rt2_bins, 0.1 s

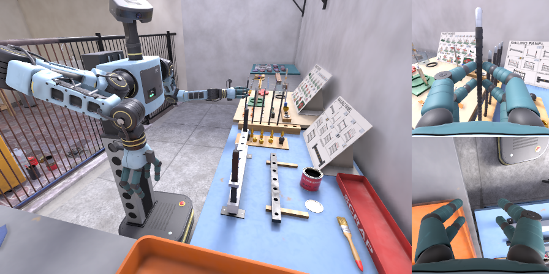R 272 -458 222, 0 0 -100, 18 98 0, 59, tips 19 -38 131, 19 37 131, -19 37 131, -19 -37 131. L 540 425 262, 93 37 -1, 37 -93 -3, 7, tips 19 10 131, 19 -14 131, -19 -13 131, -19 11 131. Base. Camera 557 -865 618, -20 86 -47, 98 21 -3

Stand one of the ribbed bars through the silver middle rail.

0 128 128 128 128 128 128 120 128 128 128 128 128 128 128 128 128 128 128 128 126 117 136 128 128 117 255 128 128 128 128 128 128 128 128 128 128 128 128 128 128 128
